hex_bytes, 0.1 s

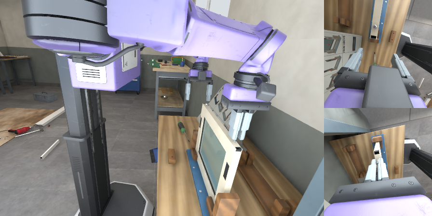R 202 198 354, 0 100 -1, -100 0 -1, 8. L 176 214 690, 0 96 -26, -100 0 -1, 85. Base. Camera 496, 2 37 93, 100 -5 0

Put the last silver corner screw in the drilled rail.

7FF800808800800800FF8800800800800800800188800800800
